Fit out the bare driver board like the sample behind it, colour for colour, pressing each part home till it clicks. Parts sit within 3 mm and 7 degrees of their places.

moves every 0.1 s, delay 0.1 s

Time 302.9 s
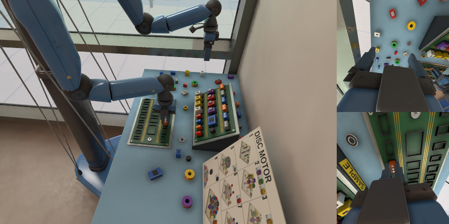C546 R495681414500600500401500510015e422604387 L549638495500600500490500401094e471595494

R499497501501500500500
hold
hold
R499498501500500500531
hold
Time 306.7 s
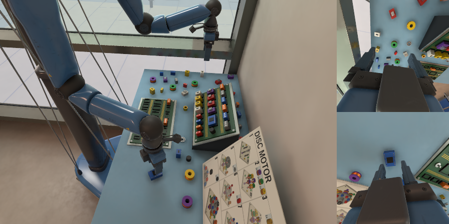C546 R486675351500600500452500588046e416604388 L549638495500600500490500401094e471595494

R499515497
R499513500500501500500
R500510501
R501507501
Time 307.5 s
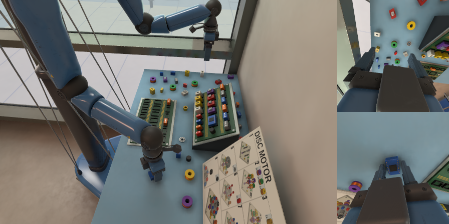C546 R485684349500600500458500591046e418604387 L549638495500600500490500401094e471595494

R500499500500500500460
R500499500500500500460
R500500500500500500460
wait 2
R500499500500500500466
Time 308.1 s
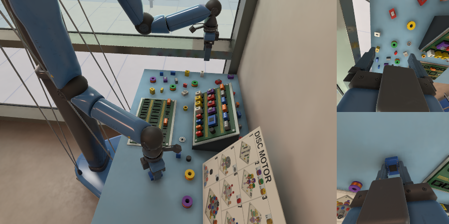C546 R486684349500600500458500591034e418604387 L549638495500600500490500401094e471595494

hold
hold
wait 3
R499496500
R499491500
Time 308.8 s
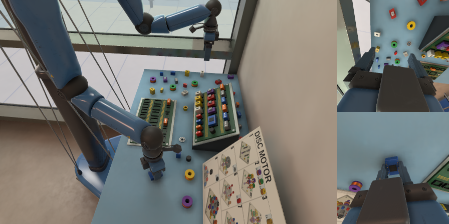C546 R486684349500600500458500591033e418604387 L549638495500600500490500401094e471595494

R499486501500498500500
R499483504500496500500
R498482513500493500500
R498484523500489500500
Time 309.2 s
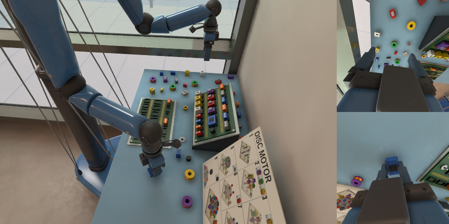C546 R485677350500600500454500589033e416604388 L549638495500600500490500401094e471595494

R497489529500486501500
R497494532501484501500
R497497532501483500500
R497498530501483499500
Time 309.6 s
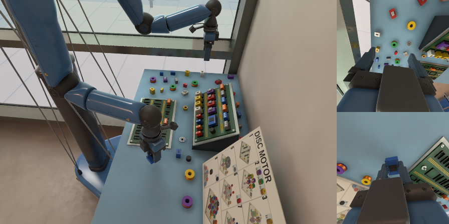C546 R484673363499600500435500576033e410604389 L549638495500600500490500401094e471595494

R497500529501483500500
R497500528500483500500
R496500529500483500500
R496499530501483500500
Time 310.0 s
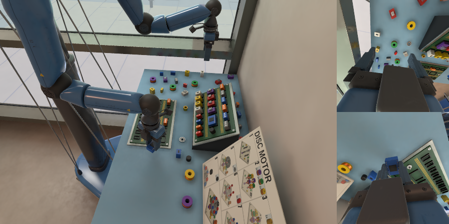C546 R482673376500600499418500557033e405603388 L549638495500600500490500401094e471595494

R497500529501484500500
R497501528501485500500
R497501527501486500500
R497500526501487500500
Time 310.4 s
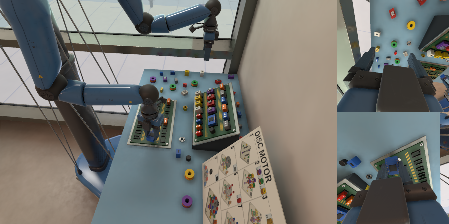C546 R481673389500600500406500535033e402603385 L549638495500600500490500401094e471595494

R497501525500488500500
R497502523500489500500
R497503521501491500500
R497504518501493500500
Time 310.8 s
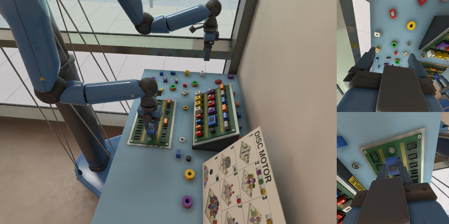C546 R480674399500600499402500518033e403603382 L549638495500600500490500401094e471595494

R498506512500495500500
R499508507500497500500
R500508503
R500506501
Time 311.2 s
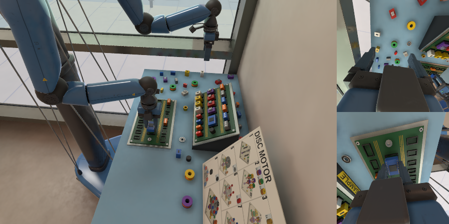C546 R479677404500600499401500511033e404603381 L549638495500600500490500401094e471595494

R500503500
R500501500
hold
hold
R500501500
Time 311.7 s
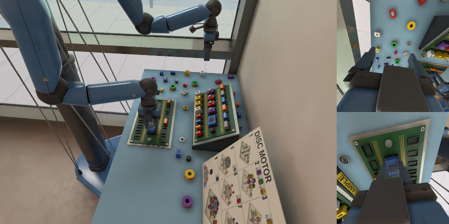C546 R479678404500600500401500511033e405603381 L549638495500600500490500401094e471595494

hold
R500501500
R500502500
R500502501
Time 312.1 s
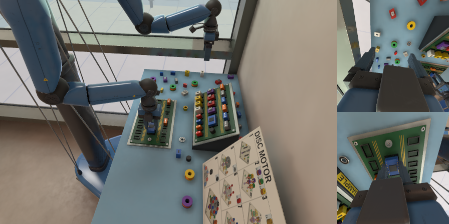C546 R479679404500600500401500511033e405603381 L549638495500600500490500401094e471595494

R500502501
R500502500
R500502500
hold
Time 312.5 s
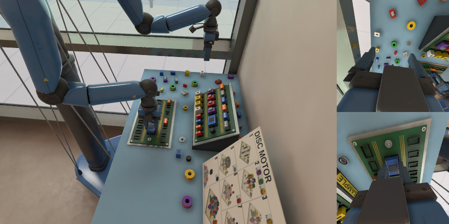C546 R479680404500600500401500511033e405603381 L549638495500600500490500401094e471595494

hold
R500502500
R500504500
R500504500
R500504500
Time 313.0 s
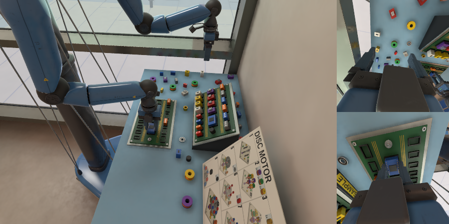C546 R479680404500600500401500511033e405603381 L549638495500600500490500401094e471595494

R500505500
R500506500
R500506500
R500505500
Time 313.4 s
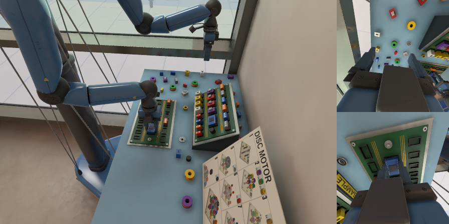C546 R479681404500600500401500511033e405603381 L549638495500600500490500401094e471595494

R500506500
R500507500
hold
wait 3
R500505500
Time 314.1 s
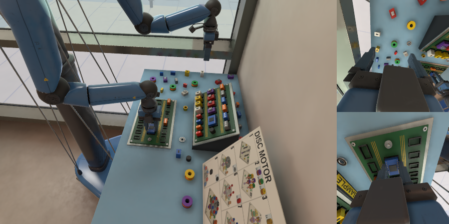C546 R479681404500600500401500511033e405603381 L549638495500600500490500401094e471595494

R500504500
R500502500
R499500500
R500499500
R500497500
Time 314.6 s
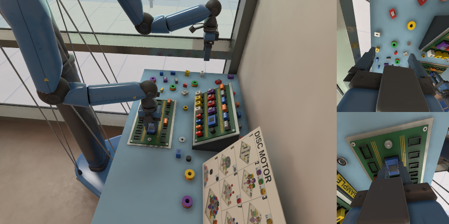C546 R479681404500600500401500511033e405603381 L549638495500600500490500401094e471595494

hold
hold
R500497500500500500515
R500497500500500500506
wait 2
